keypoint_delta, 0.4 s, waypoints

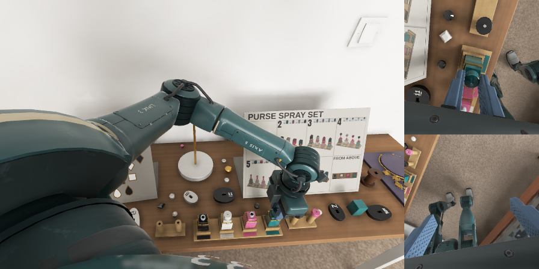R 410 211 10, 0 100 0, 74 0 -67, 110. L 214 531 266, 0 100 1, 6 1 -100, 21. Base. Head 42 42. Camera 624, 0 67 74, 100 0 0

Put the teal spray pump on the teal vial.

R500500500 L500501500499500489498500511 B500500500 E500500
